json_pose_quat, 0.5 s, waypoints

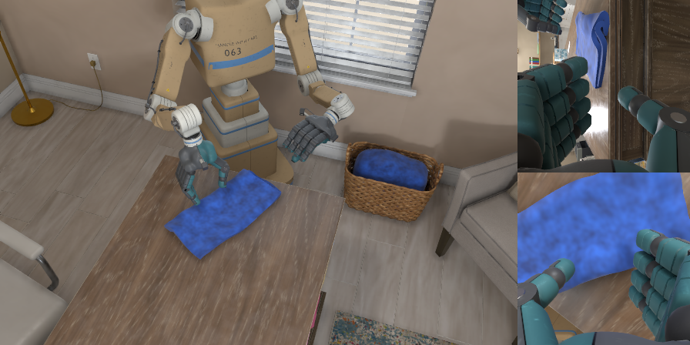R 674 -408 894, 26 6 -96, -9 -99 -9, 77, tips 0 -53 180, 43 50 183, 14 50 183, -14 50 183, -43 50 183. L 622 -25 835, 27 -91 -32, -26 25 -93, 37, tips 0 33 180, 43 -30 183, 14 -30 183, -14 -30 183, -43 -30 183. Camera 1728 -751 2145, -61 31 -73, 45 89 0
{"right": {"position": [0.674, -0.408, 0.894], "rotation": [0.038, -0.989, 0.050, -0.131], "gripper": 0.077, "thumb": [0.000, -0.053, 0.180], "index": [0.043, 0.050, 0.183], "middle": [0.014, 0.050, 0.183], "ring": [-0.014, 0.050, 0.183], "little": [-0.043, 0.050, 0.183]}, "left": {"position": [0.622, -0.025, 0.835], "rotation": [0.033, -0.189, 0.789, -0.584], "gripper": 0.037, "thumb": [0.000, 0.033, 0.180], "index": [0.043, -0.030, 0.183], "middle": [0.014, -0.030, 0.183], "ring": [-0.014, -0.030, 0.183], "little": [-0.043, -0.030, 0.183]}}

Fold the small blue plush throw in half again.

{"right": {"position": [0.703, -0.370, 0.869], "rotation": [-0.014, -0.990, -0.130, -0.048], "gripper": 0.078, "index": [0.043, 0.050, 0.184], "middle": [0.014, 0.051, 0.184]}, "left": {"middle": [0.014, -0.031, 0.183], "ring": [-0.014, -0.031, 0.183]}}
